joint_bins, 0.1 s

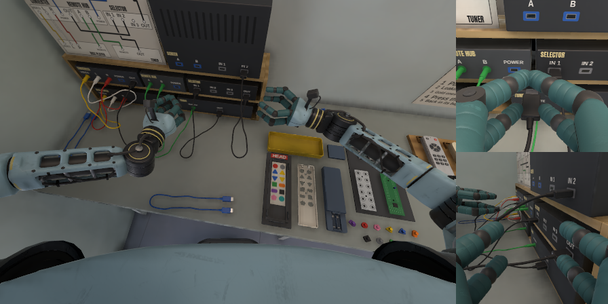R joints 30 53 -52 91 -12 39 156, 534 -114 993, 41 91 3, 91 -41 0, 49, tips 19 -33 131, 19 33 131, -19 33 131, -19 -33 131. L joints 62 62 -101 125 -32 -60 -163, 536 174 984, 97 -15 -18, -15 -99 0, 0, tips 19 2 129, 19 -7 130, -19 -16 131, -19 14 130. Torso joints 731. Base. Head 0 60. Camera 120 0 1414, 49 0 -87, 0 -100 0

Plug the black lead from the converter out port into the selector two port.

128 128 128 128 128 128 128 113 128 128 128 128 128 128 128 128 128 128 128 128 128 123 129 126 132 127 126 0 128 128 128 128 128 128 128 128 128 128 128 128 128 128 128 128 128 128
